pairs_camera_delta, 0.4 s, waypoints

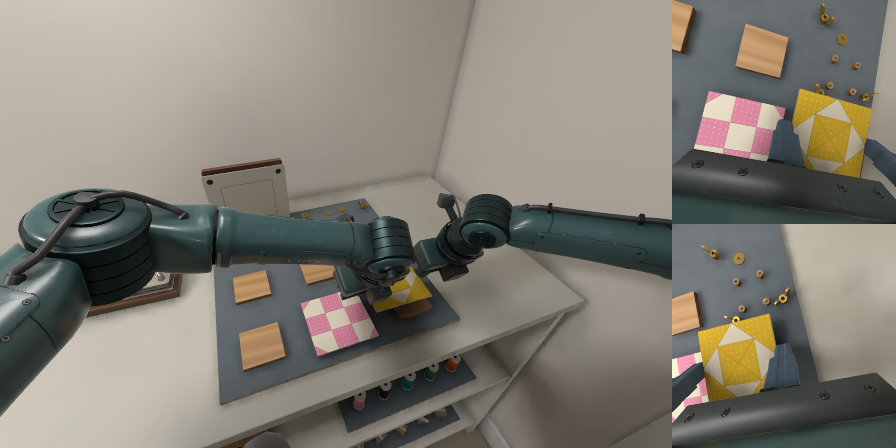R 172 96 596, -19 48 86, 95 -14 29, 0. L 47 123 563, -9 45 89, 94 -26 22, 0. Base. Head -12 38. Camera 497, 0 -79 -61

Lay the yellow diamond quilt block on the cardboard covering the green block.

R: position x=-25 y=-9 z=+0 rotation rx=-0.6 ry=-1.1 rz=+0.5 | L: position x=-12 y=-11 z=+2 rotation rx=+0.1 ry=+1.3 rz=-0.4 | head pan=+0.1 tilt=+0.0
